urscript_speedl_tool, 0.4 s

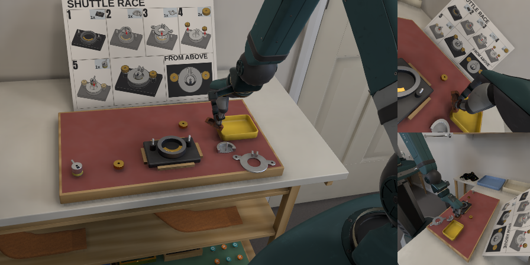R 105 595 823, 2 100 1, -32 0 95, 0, tips 16 39 125, 16 54 126, 6 44 65. Base. Camera 689, 6 62 79, 100 -9 0

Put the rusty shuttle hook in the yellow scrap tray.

speedl(in_tool([-0.083, 0.018, 0.005, 0.01, 0.01, 0.16]), a=5)
rq_move(255)
set_thumb([0.000, 0.000, 0.000])
set_index([0.000, 0.000, 0.000])
set_middle([0.000, -0.003, 0.003])
set_base([0.000, 0.000, 0.000])
